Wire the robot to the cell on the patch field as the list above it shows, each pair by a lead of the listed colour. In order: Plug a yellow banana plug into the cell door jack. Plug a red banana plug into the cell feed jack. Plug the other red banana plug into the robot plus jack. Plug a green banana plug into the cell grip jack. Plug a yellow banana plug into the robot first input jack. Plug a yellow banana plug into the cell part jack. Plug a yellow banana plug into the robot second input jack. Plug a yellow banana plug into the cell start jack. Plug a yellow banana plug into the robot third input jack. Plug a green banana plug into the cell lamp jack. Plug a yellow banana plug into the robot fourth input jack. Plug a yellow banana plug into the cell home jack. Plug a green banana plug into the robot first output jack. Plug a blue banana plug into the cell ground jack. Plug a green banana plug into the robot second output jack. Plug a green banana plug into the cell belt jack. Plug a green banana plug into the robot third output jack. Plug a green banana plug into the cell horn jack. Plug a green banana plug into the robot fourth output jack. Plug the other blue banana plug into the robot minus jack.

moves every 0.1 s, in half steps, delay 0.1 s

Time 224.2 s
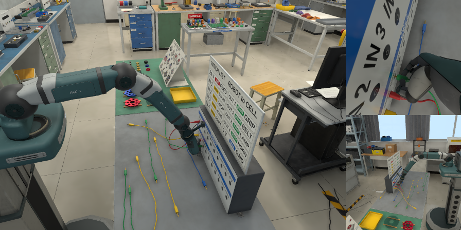C536 R536710464541561568504573432001t516535606i520557608m506545563e456592428

R518496503
R516496502500502498500
R514498502
R512496504t505515492
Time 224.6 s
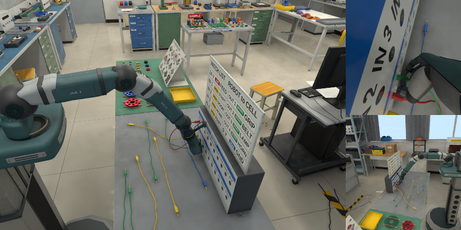C536 R538710464541561568504573432001t515535605i520557608m506545563e456594428

R511496506
R513494506
R512494504
R506494501
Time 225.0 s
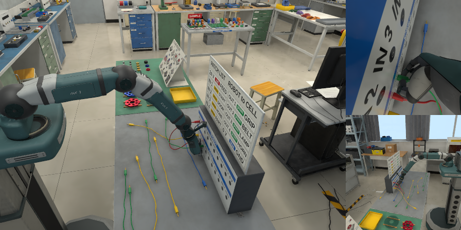C536 R538710464541561568504573432001t515535606i520557608m506545563e456594428

R498494498
R498496498
R498496498500498500500
hold
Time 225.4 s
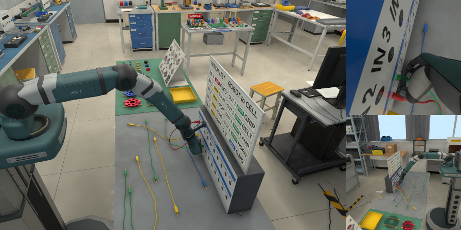C536 R538710464542560568504573432001t516535606i520557609m506545563e456593428

hold
Rt504512494i501487492
Rt501504498i500495497
Rt500499500i500501500
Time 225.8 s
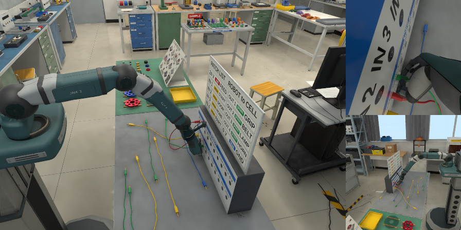C536 R537710464541561568504573432001t517535606i521557609m506545563e456593428

Rt499496501i499504500
Rt500494501i500505500
Rt500490500i499511499m500499505
Rt501494499i498508499m500498507
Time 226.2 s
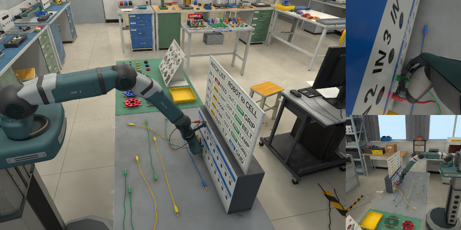C536 R538709464541560568505573432010t516529607i520563609m506545564e456592428

Rt501498499i498505499m500498507
R498498500i498500500m500500506
R483486493501500496500m500500505
R466470485503500492500
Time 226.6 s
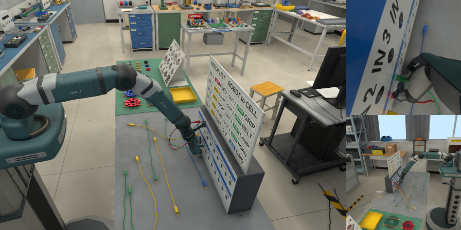C536 R537708463542560568505573432014t517526606i517568608m506543572e456590428

R442456479499492490500
R425448477496482489500
R406446476490470488500
R397450475483462489500
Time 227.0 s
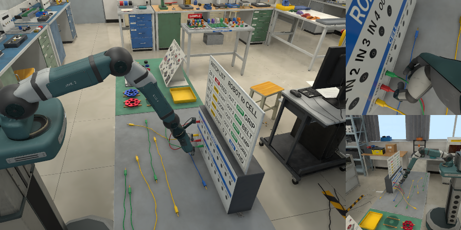C536 R522698459539559571519571432014t517527606i517567608m506543574e452572426

R391454474482456487500
R391460474480454487500
R393480474478450483500
R399504475477450480500
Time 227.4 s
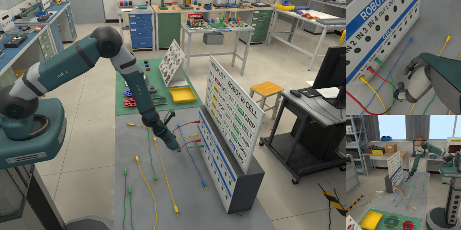C536 R500691453522566572547558433014t517527606i517567608m506543574e446558424

R404530476477450480500
R411544475477452478500
R413552473475452476500
R416552469475454476500
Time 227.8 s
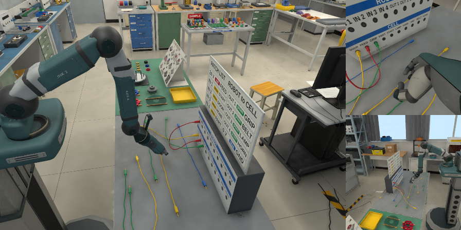C536 R480699446509575565576537446014t517527606i517567608m506543574e448563424

R418554468473454476500
R420554468473456476500
R420554468471456476500
R422550468471458478500
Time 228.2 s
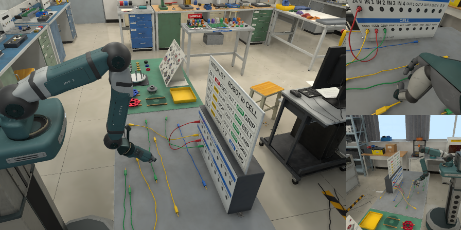C536 R464710439505586551594514469014t517527606i517567608m506543574e454577426

R433540474477466480500
R450530481484476486500
R471518490491488493500
hold
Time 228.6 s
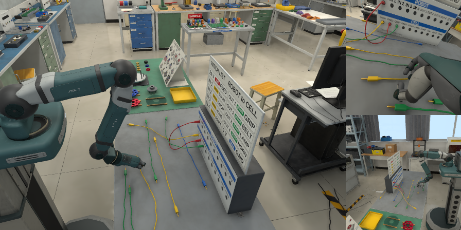C536 R453717434506591540599500486014t517527606i517567608m506543574e456590427

hold
hold
hold
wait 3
R503506523500492500500t500501500i500498499
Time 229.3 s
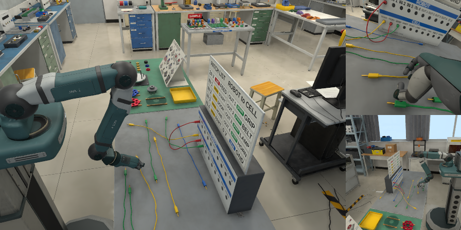C536 R453717434505591540599500486014t517527606i517567608m506543574e456590427

R506514543498486500500t500503499i500496498m500500498
R508520558498482500500t500501500i500498499m500501500
R506520557498482500500t500503499i500497499m500500499
R503518551498484500500t500500501i500501501m500500502
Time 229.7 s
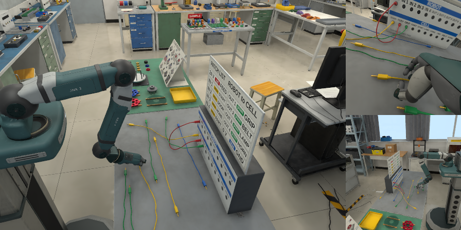C536 R454721444501592539600500497011t517528606i518565607m506544573e453591435

R502516543498486500500m500500501
R501518535500490500500
R500520530500492500500
R500518526500494500500
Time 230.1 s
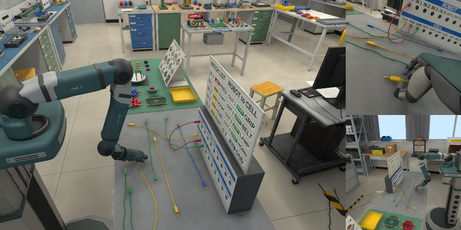C536 R454724452498592539600500505011t517528607i518566608m506543574e450593440

R500516524500494500500
R500510514
R499504506
hold
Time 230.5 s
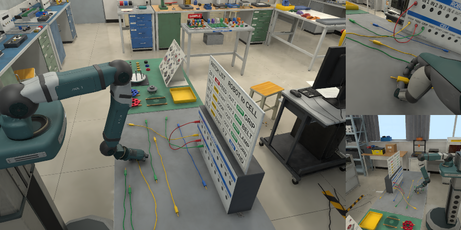C536 R454727455497592539600500508011t517528607i518566608m506543574e449595442

hold
hold
Rt500505500i500495500
hold
Ri501495500
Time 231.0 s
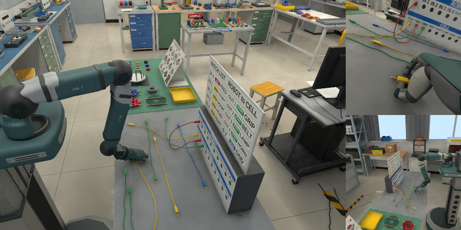C536 R454727455497592539600500508008t517530607i518564608m506543574e449595442

hold
Ri500498500
Rt501498499i500498499
Rt501502498i501495498m500500498
